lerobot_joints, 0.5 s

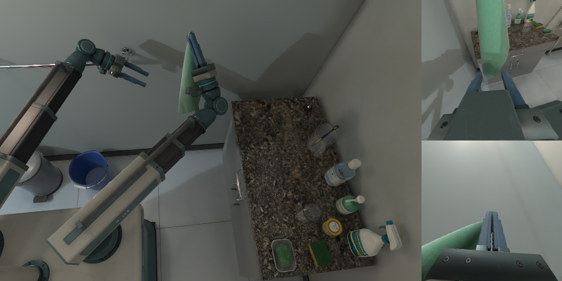R joints 47 78 77 131 -75 11, 600 -504 1446, 71 31 63, -37 -60 71, 3. L joints -24 161 155 58 -80 -84, 666 -316 1171, -18 -83 -53, -98 21 0, 45. Torso joints 808. Camera -75 -443 2075, 43 -12 -90, -11 -99 7
{"right_j1.pos": 47.0, "right_j2.pos": 78.2, "right_j3.pos": 77.0, "right_j4.pos": 130.7, "right_j5.pos": -75.0, "right_j6.pos": 11.2, "right_grip.pos": 3, "left_j1.pos": -23.6, "left_j2.pos": 161.2, "left_j3.pos": 155.4, "left_j4.pos": 57.8, "left_j5.pos": -80.3, "left_j6.pos": -83.9, "left_grip.pos": 56, "t1.pos": 807.8}

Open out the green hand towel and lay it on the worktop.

{"right_j1.pos": 46.9, "right_j2.pos": 77.2, "right_j3.pos": 76.0, "right_j4.pos": 131.6, "right_j5.pos": -74.3, "right_j6.pos": -5.6, "right_grip.pos": 1, "left_j1.pos": -23.6, "left_j2.pos": 161.2, "left_j3.pos": 155.4, "left_j4.pos": 57.7, "left_j5.pos": -80.3, "left_j6.pos": -83.9, "left_grip.pos": 56, "t1.pos": 807.8}
